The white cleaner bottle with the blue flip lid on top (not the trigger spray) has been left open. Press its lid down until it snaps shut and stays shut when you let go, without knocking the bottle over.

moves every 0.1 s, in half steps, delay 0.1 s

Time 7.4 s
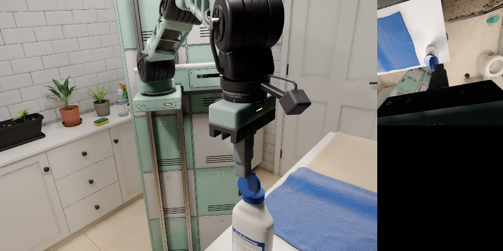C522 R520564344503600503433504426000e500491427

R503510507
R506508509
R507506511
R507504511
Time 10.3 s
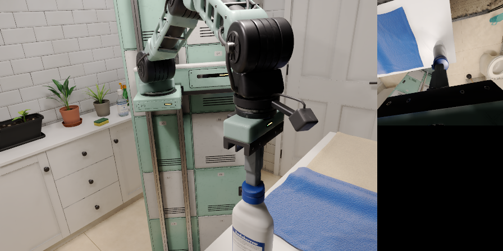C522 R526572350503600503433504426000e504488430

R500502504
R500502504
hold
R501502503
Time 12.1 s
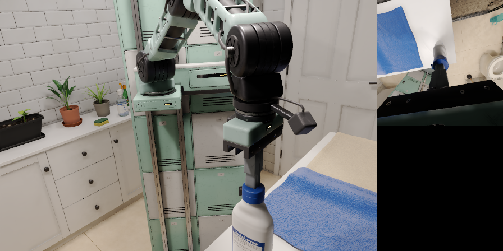C522 R526574350503600503433504426000e504489430

R501474503
R501458503
R500452507500500500528
R499444513
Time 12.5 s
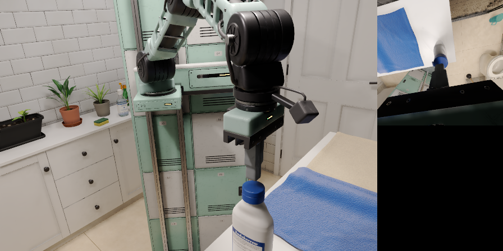C522 R526568350503600503433504426000e503487430

R499438521500500500540
R500434528500500500540
R501436533500500500540
R500440539500500500536
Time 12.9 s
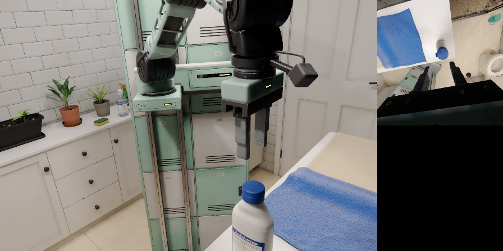C522 R526557354503600503433504426061e502481435

R499446544500500500534
R500456547
R501464545
R501474538
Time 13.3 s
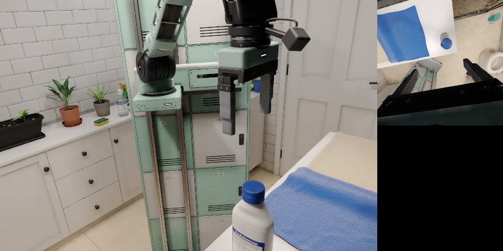C522 R526547362503600503433504426110e500473442

R500482528
R501490517
hold
hold
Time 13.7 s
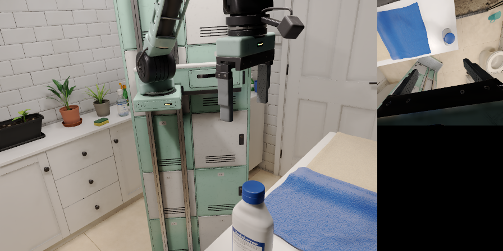C522 R525544366503600503432504426110e499468447

hold
hold
hold
hold
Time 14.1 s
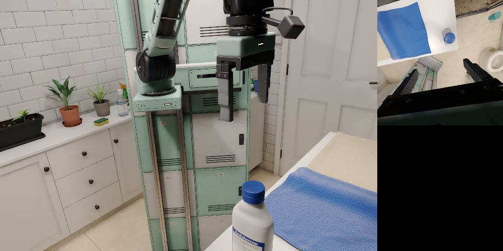C522 R526544366503600503433504426110e499468447

hold
hold
hold
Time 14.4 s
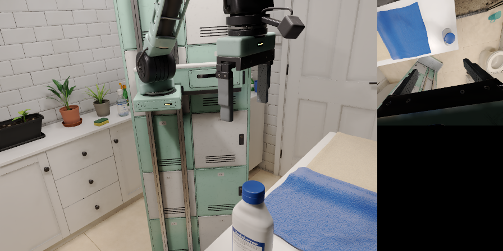C522 R526544366503600503433504426110e499468447

hold
hold
hold
hold
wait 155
done
